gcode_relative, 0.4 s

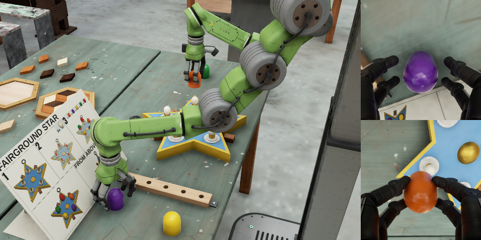R 452 -162 171, 0 -1 -100, 0 100 -1, 29, tips 20 -22 145, 18 24 146, -18 23 146, -18 -24 146. L 519 415 36, 1 -1 -100, 46 89 0, 68, tips 19 42 147, 18 -42 147, -18 -42 147, -18 42 147. Base. Camera 29 1187 941, 28 -77 -57, -94 -34 0

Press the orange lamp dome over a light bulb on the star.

T1 G91 G1 X-9.1 Y19.6 Z-41.7 A0.0 B0.0 C0.0 S14.4
T2 G91 G1 X0.0 Y0.0 Z0.0 A0.0 B0.0 C0.0 S67.8
